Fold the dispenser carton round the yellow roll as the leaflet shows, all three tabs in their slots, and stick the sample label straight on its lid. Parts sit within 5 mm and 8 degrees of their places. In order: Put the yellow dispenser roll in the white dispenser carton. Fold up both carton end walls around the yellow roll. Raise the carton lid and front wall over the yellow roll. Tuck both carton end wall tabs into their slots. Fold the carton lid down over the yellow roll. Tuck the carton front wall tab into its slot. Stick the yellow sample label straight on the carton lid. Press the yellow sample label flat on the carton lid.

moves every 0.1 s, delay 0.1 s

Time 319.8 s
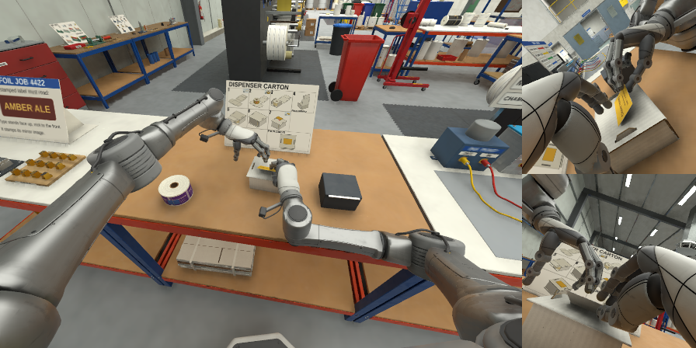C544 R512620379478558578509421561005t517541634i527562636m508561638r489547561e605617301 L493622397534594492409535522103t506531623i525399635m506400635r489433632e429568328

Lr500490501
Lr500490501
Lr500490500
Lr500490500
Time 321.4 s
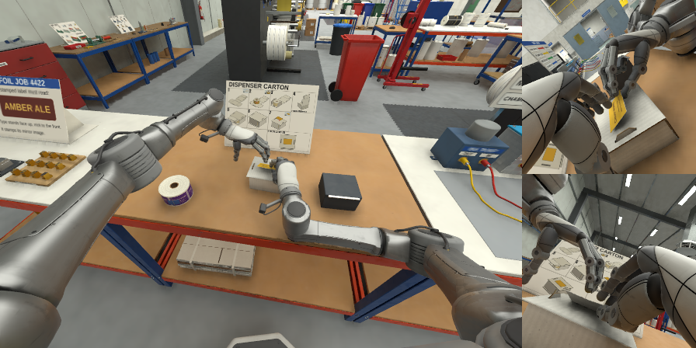C544 R512621383478558578509421561005t517541634i527562636m508561638r489547561e604616302 L493622397534594492409535522103t506531623i525399635m506400635r489398632e430568328

R499500502
hold
hold
hold
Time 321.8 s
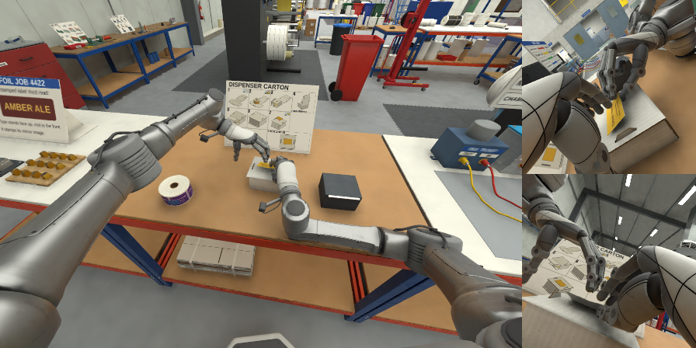C544 R512622384478558578509421561005t517541634i527562636m508561638r489547561e604616303 L493622397534594492409535522103t506531623i525399635m506400635r489398632e430568328

L500502496
L501505496
L501507496
L501506496
L500505496
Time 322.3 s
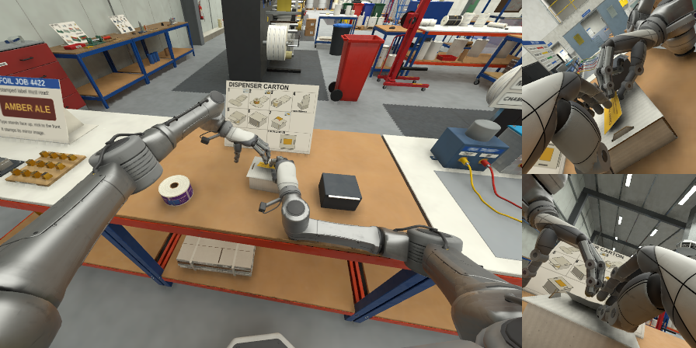C544 R512622384478558578509421561005t517541634i527562636m508561638r489547561e604616303 L494624396534594491409535522103t506531623i525399635m506399635r489398632e430569328

L500504497
L499503497
L499502497
L499501498
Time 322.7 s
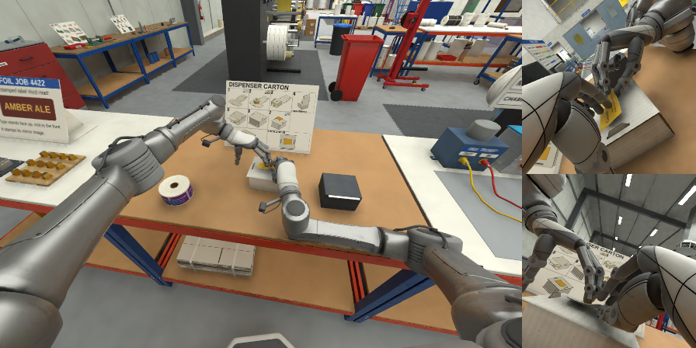C544 R512622384478558578509421561005t517541634i527562636m508561638r489547561e604616303 L494627396534594491409535522103t506531623i525399635m506399635r489398632e430571327

hold
hold
hold
hold
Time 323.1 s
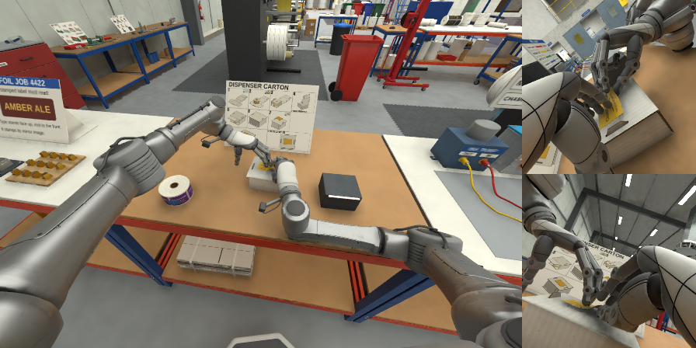C544 R512622384478558578509421561005t517541634i527562636m508561638r489547561e604616303 L494627396534594492409535522103t506531623i525399635m506399635r489398632e431571327

R500499498 L500499495
R501498496 L500499494
R501498496 L500499493
R500499496 L500498494
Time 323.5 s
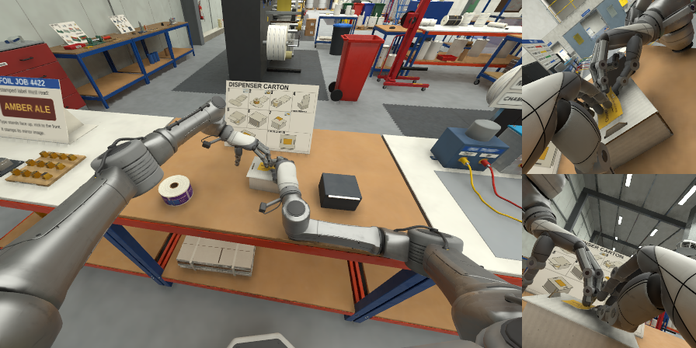C544 R512622384478558578509421561005t517541634i527562636m508561638r489547561e604616302 L494627395533594492409535522103t506531623i525399635m506399635r489398632e429572327

hold
L500499497
R500499499
hold
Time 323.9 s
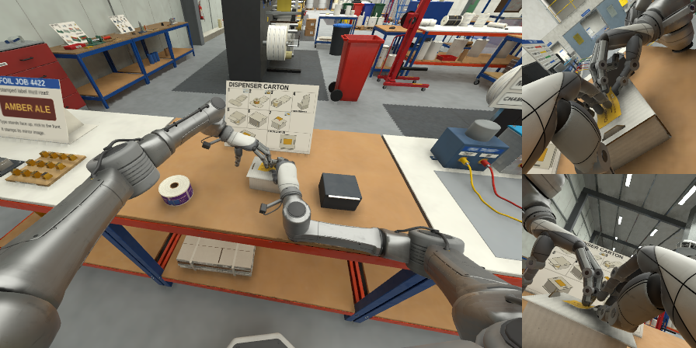C544 R512622383478558578509421561005t517541634i527562636m508561638r489547561e604616302 L494627394534594492409535522103t506531623i525399635m506399635r489398632e427572327

hold
hold
R500499499500497500500 L499499498
R500499499500495500500 L498499499
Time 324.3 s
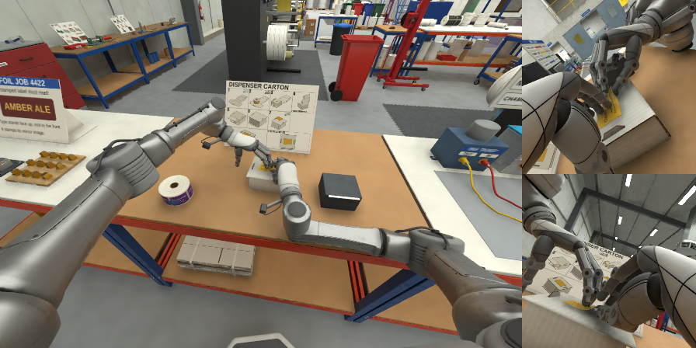C544 R512622383478558578509421561005t517541634i527562636m508561638r489547561e605616302 L494627394534594492409535522103t506531623i525399635m506399635r489398632e427572327

R501499499500494500500
R501499499500494500500e509490502 L499499499
hold
L499498498
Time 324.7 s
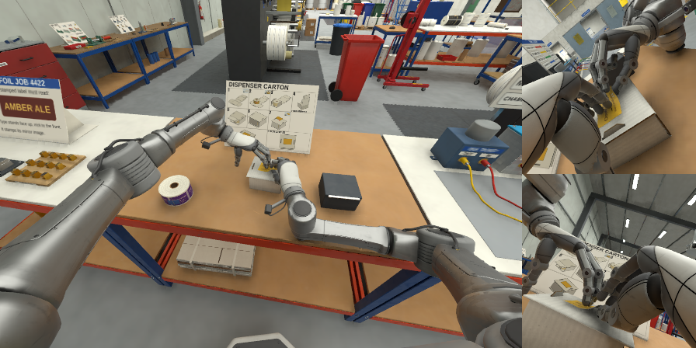C544 R512622383472558576505421562005t517541634i527562636m508561638r489547561e609613302 L494628395534594492409535522103t506531623i525399635m506399635r489398632e428572327

R499499498
hold
hold
L499500498
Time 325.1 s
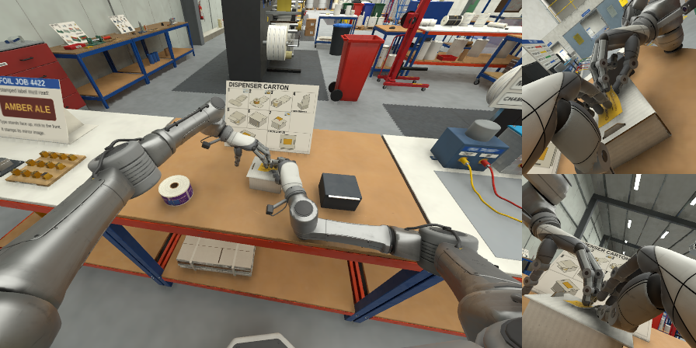C544 R513622383471558576504421562005t517541634i527562636m508561638r489547561e609613302 L494627395534594492409535522103t506531623i525399635m506399635r489398632e428572327

R499499500
L499500497
R499499501
hold
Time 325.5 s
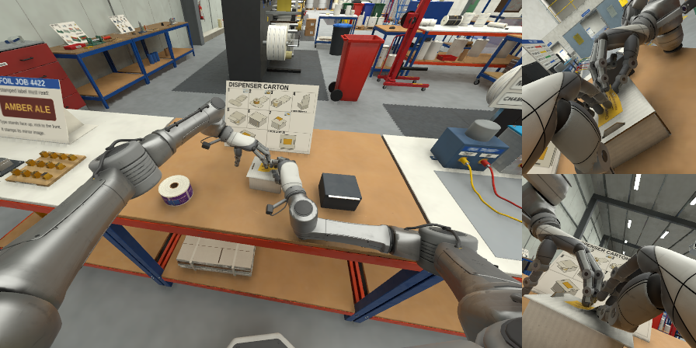C544 R512622383471558576504421562004t517541634i527562636m508561638r489547561e609613302 L494628395534594492409535522103t506531623i525399635m506399635r489398632e428572327

hold
hold
L499500497
hold
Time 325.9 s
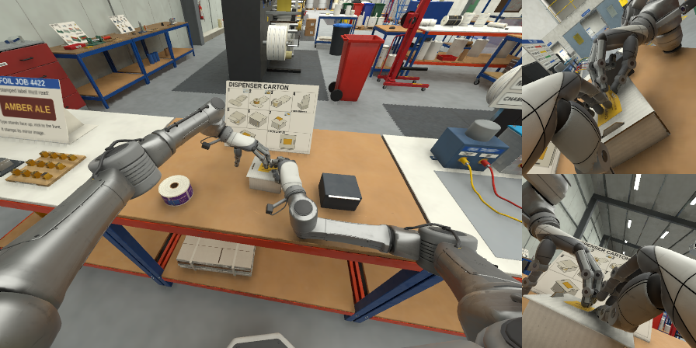C544 R512622383471558576504421562004t517541634i527562636m508561638r489547561e609613302 L494628395534594492409535522103t506531623i525399635m506399635r489398632e428572327

L499501498
L499502498m501500500
L500502497m501501500
L500503497m501502501
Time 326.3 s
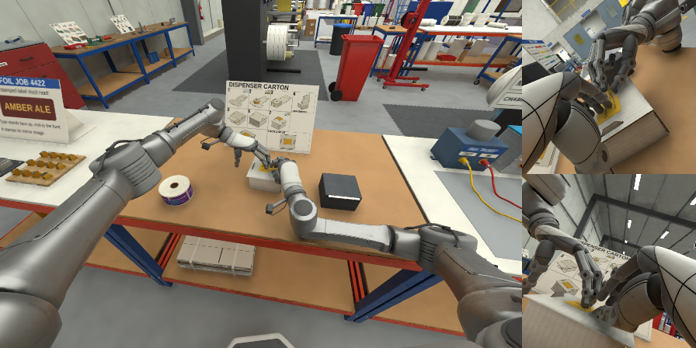C544 R512622383471558576504421562005t517540634i527562636m508561638r489547561e609613302 L494629395534594492409535522103t506531623i525399635m506399635r489398632e428573327

Li500501500m501503501
Li501501500m501503502
Lm501504502
Li501501500m500504502
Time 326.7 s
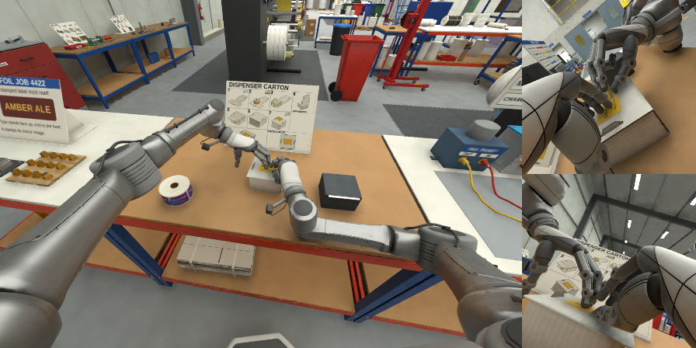C544 R512622383471558576504421562005t517540634i527562636m508561638r489547561e609613302 L494629395535593492409536521103t506531623i525400635m507399635r489398632e428573327

Li499500500m500504502
Lm500504501
hold
L499504497501500501500m500504499
